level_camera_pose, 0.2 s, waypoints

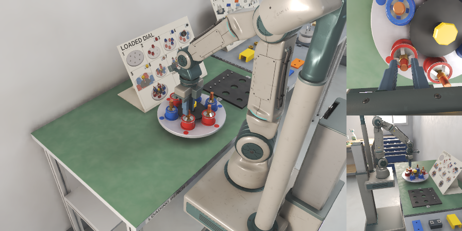R 58 755 930, 1 100 0, 66 0 75, 22. Base. Camera 885, 0 64 76, 100 0 0
R515689483501600500566500575022 B500500500

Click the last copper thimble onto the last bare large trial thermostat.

R515683483501600500566500575062
